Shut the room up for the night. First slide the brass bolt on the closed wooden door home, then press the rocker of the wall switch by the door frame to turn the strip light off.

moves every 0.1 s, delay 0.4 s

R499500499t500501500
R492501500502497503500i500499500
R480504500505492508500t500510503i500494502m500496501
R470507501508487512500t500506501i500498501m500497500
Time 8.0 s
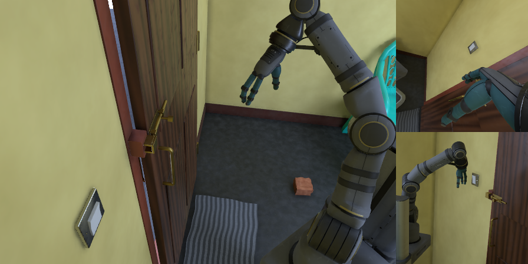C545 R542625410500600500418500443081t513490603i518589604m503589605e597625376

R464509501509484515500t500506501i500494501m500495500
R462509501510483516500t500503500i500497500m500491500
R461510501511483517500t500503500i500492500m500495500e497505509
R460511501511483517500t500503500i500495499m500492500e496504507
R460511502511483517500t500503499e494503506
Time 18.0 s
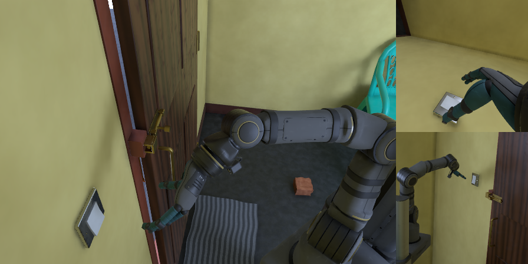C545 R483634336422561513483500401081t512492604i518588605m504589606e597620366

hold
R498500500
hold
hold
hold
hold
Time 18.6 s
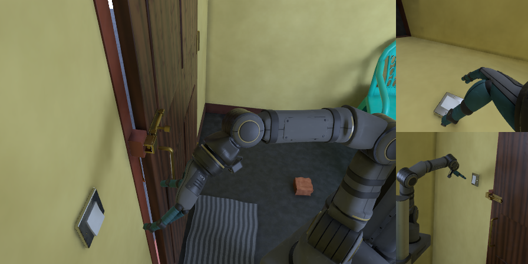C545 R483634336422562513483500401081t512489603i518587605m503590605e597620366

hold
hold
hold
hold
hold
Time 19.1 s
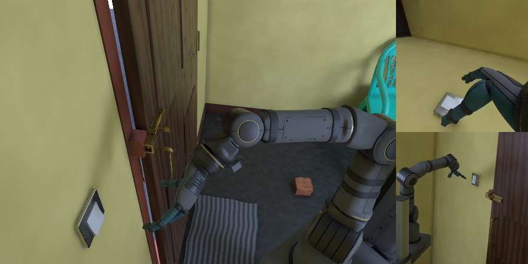C545 R483634337422562513483500401081t512489603i518588605m503590605e597620366

hold
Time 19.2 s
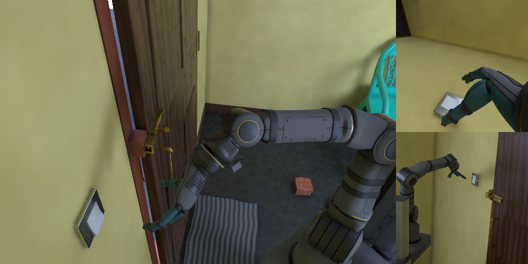C545 R483634337422562513483500401081t512489603i518588605m503590605e597620366

hold
hold
hold
hold
hold
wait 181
done
